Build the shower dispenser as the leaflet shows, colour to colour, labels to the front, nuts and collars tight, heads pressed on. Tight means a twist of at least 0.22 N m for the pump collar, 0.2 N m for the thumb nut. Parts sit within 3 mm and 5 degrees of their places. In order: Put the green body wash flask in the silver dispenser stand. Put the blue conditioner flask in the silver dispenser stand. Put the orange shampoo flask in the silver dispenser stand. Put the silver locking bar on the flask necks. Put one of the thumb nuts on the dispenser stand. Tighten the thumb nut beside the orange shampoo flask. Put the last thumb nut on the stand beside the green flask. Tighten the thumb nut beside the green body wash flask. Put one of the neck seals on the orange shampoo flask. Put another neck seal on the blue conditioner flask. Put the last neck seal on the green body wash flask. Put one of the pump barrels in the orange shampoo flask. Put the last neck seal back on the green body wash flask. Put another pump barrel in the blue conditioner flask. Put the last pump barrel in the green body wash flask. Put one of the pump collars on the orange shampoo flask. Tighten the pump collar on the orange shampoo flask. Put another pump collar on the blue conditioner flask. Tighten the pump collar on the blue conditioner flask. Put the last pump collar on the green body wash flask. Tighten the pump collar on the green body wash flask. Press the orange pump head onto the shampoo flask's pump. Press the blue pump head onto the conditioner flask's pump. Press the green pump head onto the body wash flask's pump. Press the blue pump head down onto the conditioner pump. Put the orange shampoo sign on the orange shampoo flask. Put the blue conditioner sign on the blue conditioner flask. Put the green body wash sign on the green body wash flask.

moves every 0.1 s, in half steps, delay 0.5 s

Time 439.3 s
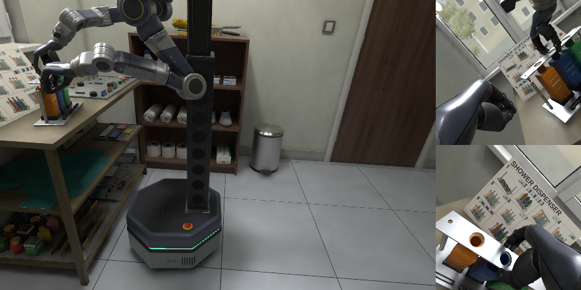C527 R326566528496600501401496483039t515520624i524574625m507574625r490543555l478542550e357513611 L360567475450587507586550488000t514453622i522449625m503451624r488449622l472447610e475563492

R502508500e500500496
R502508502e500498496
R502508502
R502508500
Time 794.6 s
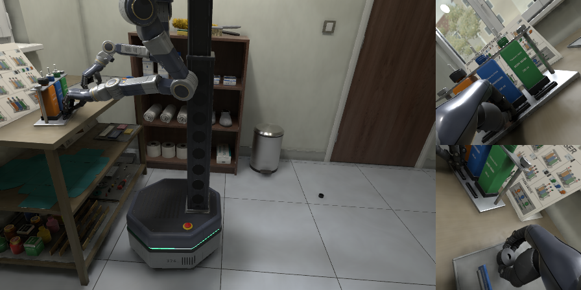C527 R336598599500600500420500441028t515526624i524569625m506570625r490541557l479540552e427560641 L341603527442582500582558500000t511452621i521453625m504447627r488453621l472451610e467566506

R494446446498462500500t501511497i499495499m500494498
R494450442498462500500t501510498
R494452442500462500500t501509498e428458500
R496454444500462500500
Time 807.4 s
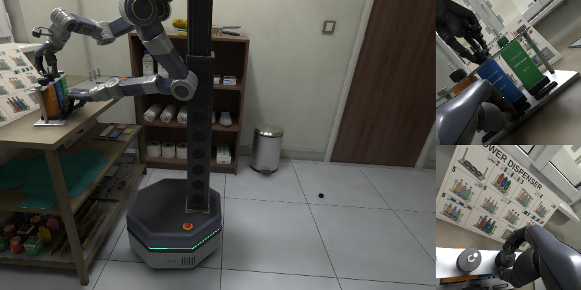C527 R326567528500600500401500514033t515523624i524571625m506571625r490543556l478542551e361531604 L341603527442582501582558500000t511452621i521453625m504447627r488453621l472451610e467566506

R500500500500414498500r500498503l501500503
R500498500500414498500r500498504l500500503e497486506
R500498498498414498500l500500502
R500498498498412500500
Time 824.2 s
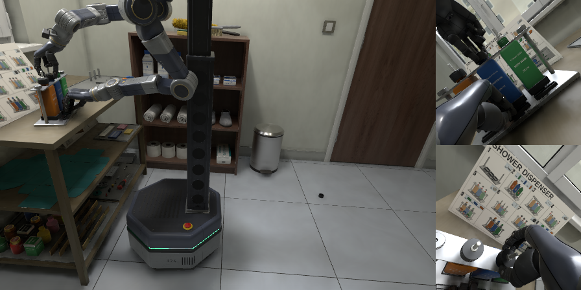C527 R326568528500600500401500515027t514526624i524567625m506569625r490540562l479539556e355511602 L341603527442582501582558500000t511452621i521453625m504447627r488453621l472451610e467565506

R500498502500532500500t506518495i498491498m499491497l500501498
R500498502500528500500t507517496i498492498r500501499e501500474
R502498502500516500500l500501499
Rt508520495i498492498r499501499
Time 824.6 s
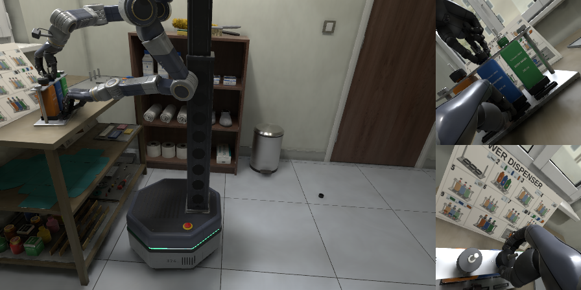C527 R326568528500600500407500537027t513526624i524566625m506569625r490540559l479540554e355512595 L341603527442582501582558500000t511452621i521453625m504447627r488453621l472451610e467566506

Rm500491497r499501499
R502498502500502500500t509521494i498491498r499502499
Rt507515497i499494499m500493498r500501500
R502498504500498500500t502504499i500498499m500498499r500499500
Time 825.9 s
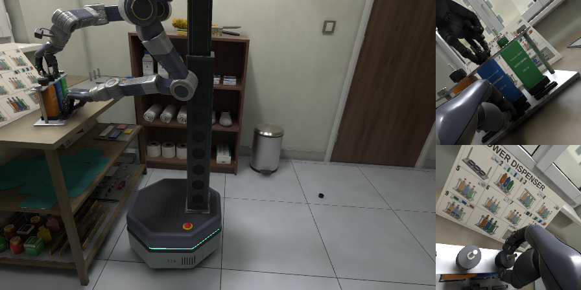C527 R326568529500600500400500509036t513521624i524571625m506573625r490541556l478542551e355510604 L341603527442582501582558500000t511452621i521453625m504447627r488453621l472451610e467566506

Rt501507500i500494500m500495500r500500504l501499504
R502500498t500513500i500488500m500488500
R504500496498502498500t500503500i500497500m500497500
R504498496500506500500t501510498i499495499m500495498r500501499l500501500
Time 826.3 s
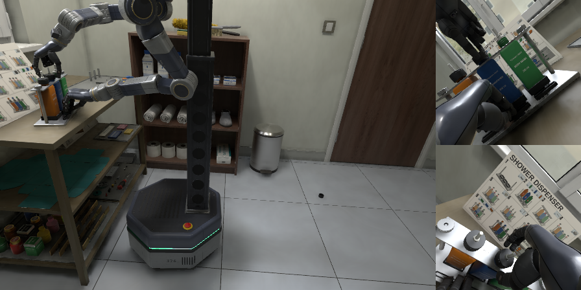C527 R326567528499600501401500486047t514515624i524578626m506578625r490540562l478540556e356509610 L341603527442582501582558500000t511452621i521453625m504447627r488453621l472451610e467565506

R502498498500510500500t502521494i498490497m500491496r500500497l500500498
R502500498500518500500t503533488i498483495m500483494l501500497
R502500498500526500500t503531488i498483495r500500497l501500497e495500470
R500498500500530500500r500500497
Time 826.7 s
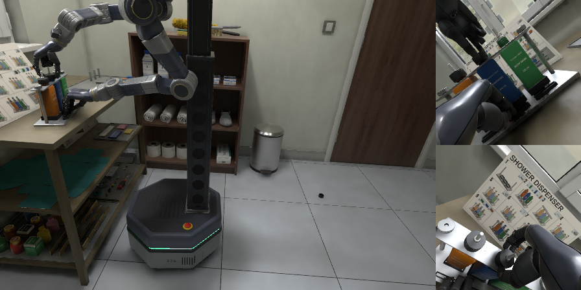C527 R326567528500600500401500487031t515523625i524570626m506570626r490540566l479539559e356509610 L341603527442582501582558500000t511452621i521453625m504447627r488453621l472451610e467565506

R500498500500530500500r500500497l501500498
R500498500500530500500t507530489m499483494r500500497l500500498
R502498502500530500500t509530489i498486496l500500498
R502498502502532500500t511528490i498488496m498484494r500501497l500500498e497496470
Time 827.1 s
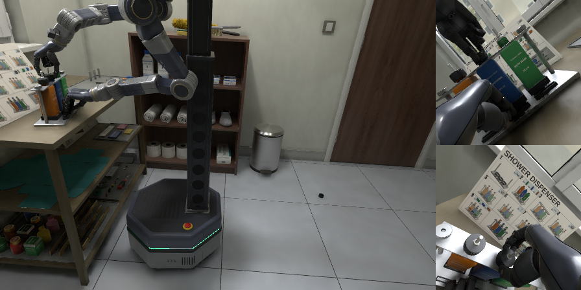C527 R326568528500600500400500501027t513527623i524568625m507569624r490540563l479539557e356510606 L341603527442582500582558500000t511452621i521453625m504447627r488453621l472451610e467565506

R500498502502532500500t512525492i497489497m498485495l500501498
R500498502500532500500t513523493i497491498m499487496r500501498
R500498502500532500500t514522494l500501499
R500498502500532500500t514521494i498491498m499488496r500501499l500501499
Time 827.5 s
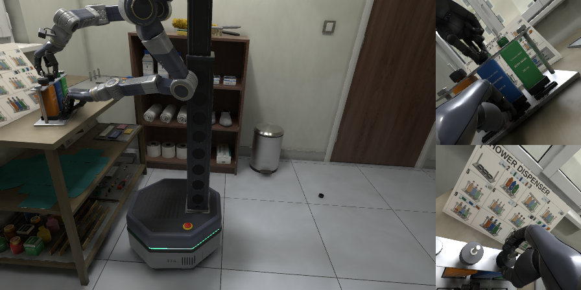C527 R326567528500600499403500523026t509527623i525567625m507570625r490540560l479539554e355511600 L341603527442582501582558500000t511452621i521453625m504447627r488453621l472451610e467565506

R502500500500528500500t515520494m499489496
R502500498500516500500t514519495i498492498m499491497r499501499l500501499
R500498498500506500500t515518495m500493498r499501499l500501499
Rt516520494i497491497m500492497
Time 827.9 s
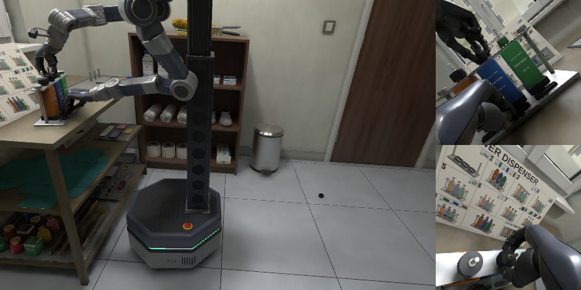C527 R326567528500600500410500544027t509527623i524568625m507570625r490541557l479540552e355512594 L341603527442582501582558500000t511452621i521453625m504447627r488453621l472451610e467566506

Ri497490497r500501499
Rt511515496i498493498m500494498r500501500
Rt502504500i499498500m500498500r500500501
Rt495499499i500501500m500501500r500499500
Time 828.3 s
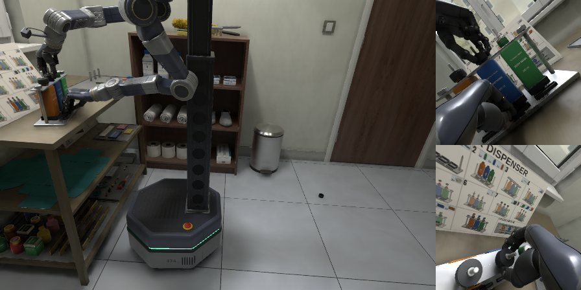C527 R326567528500600500417500555027t510526624i525568625m506568625r490542556l478542551e355513591 L341603527442582501582558500000t511452621i521453625m504447627r488453621l472451610e467566506

Rt495498500i500502500m500502500
Rt497497500i500504500m500503500
Rt499496500i500505500m500504500r500500501l500500501
Rt502489500i500511500m500511500r500500503l500499504
Rt503491500m500509500r500499503l500499503
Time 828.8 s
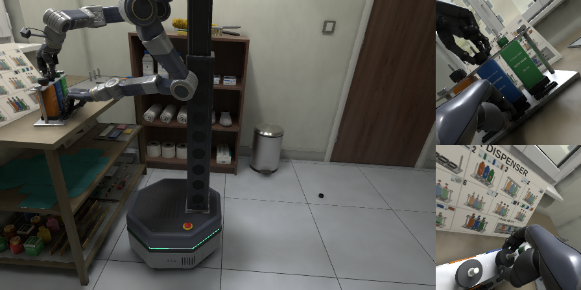C527 R326567528500600500417500556029t514525624i525569625m506569625r490542556l478542551e355513590 L341603527442582501582558500000t511452621i521453625m504447627r488453621l472451610e467566506

Rt504494500i499506500r500499506l501498505
Rl500500503
Rl500501503
Rr500500502l500500502
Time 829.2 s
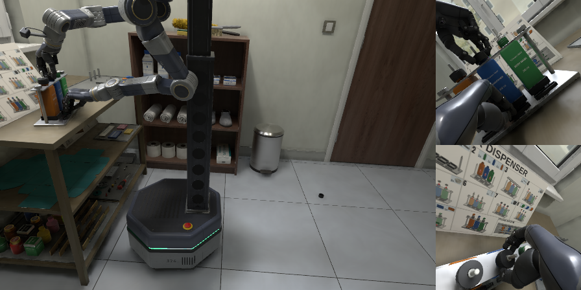C527 R326567528500600500417500556037t510521624i525573625m506573625r490542557l478542551e355513590 L341603527442582501582558500000t511452621i521453625m504447627r488453621l472451610e467566506

R502494500r500500502
R502478500r500500502
R504458504r500500502l501500501e496474502
R507436513l501500501e494446517
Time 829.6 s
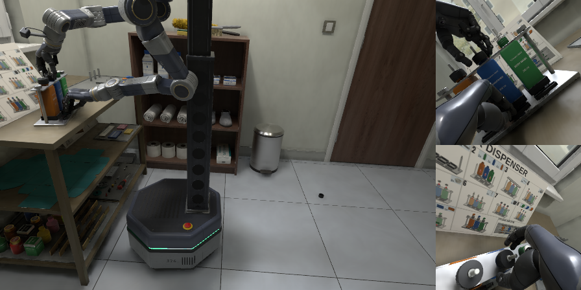C527 R326567528500600500417500556053t514513624i524581625m506581625r490541563l478540556e355513590 L341603527442582501582558500000t511452621i521453625m504447627r488453621l472451610e467566506

R515428529498500498500e495422533
R528440557497498494500l500499501e503410562
R537458585495494492500e514410593
R541480598493494491500e523438608
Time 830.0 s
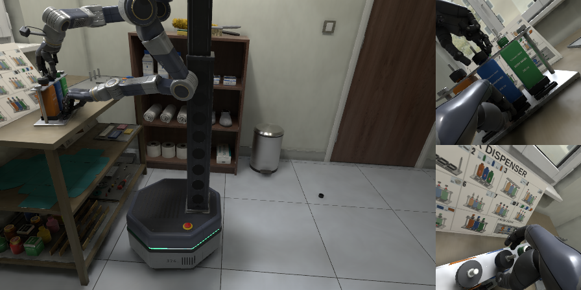C527 R326564528500600500417500556053t514513624i524581625m506581625r490540565l478540558e355510591 L341603527442582501582558500000t511452621i521453625m504447627r488453621l472451610e467566506

R543496602493494487500e530476615
R543508600495494486500e536502615
R542514596495494488500e546510612
R542518594495492488500e558514611
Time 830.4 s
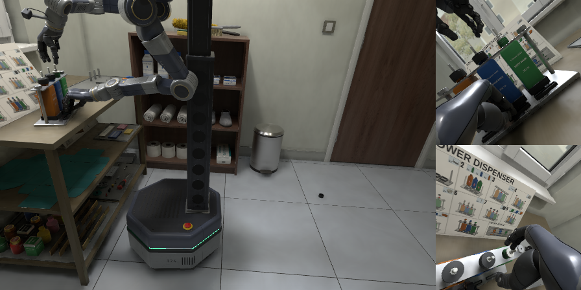C527 R330551537502600498416503555053t514513624i524581625m506581625r490540566l479539559e355491604 L341603527442582501582558500000t511452621i521453625m504447627r488453621l472451610e467566506

R542520594495492486500e570516607
R540520596495494486500e583516604
R540520596495494488500e597514596
R540520596495494488500e610518591
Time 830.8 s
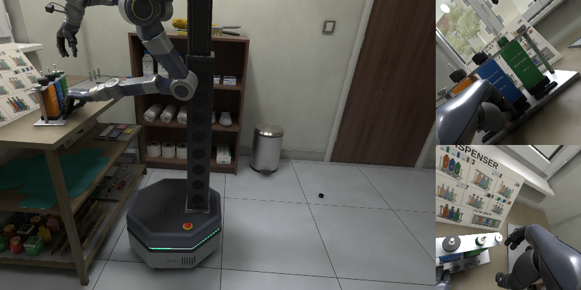C527 R340550559510599493414512550053t514513624i524581625m506581625r490540566l478539560e364489629 L341603527442582500582558500000t511452621i521453625m504447627r488453621l472451610e467565506

R540520596495494488500e621514578
R540520596495494488500
R540520596495494488500
R542522594497492488500
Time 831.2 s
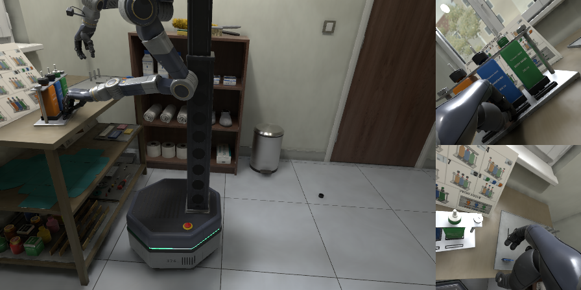C527 R349555580520597489413523545053t514513624i524581625m506581625r490540566l478539560e382493652 L341603527442582500582558500000t511452621i521453625m504447627r488453621l472451610e467566506

R542522594497492488500e623508519
R540522594497494488500e616502510
R540522592497494488500e596504498
R535518583497492488500e574504494
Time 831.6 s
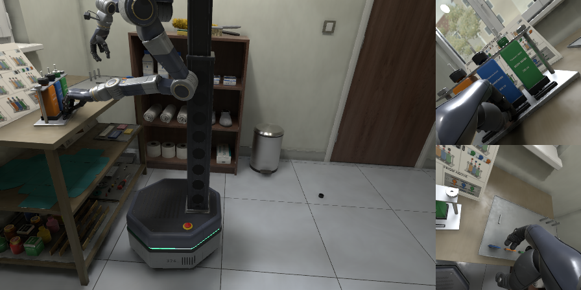C527 R358559602529595486414532539053t514513624i524581625m506581625r490540566l478539560e410497667 L341603527442582500582558500000t511452621i521453625m504447627r488453621l472451610e467566506

R529514569497494488500e550502493
R521510550497494490500e532502495
R515508533497496492500e516500496
R508502515500498496500
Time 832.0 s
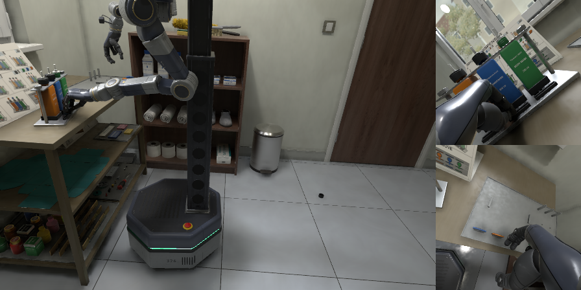C527 R367565623538591484415541533053t514513624i524581625m506581625r490540566l478539560e435498669 L342603527442582500582558500000t511452621i521453625m504447627r488453621l472451610e467566506

hold
hold
hold
hold
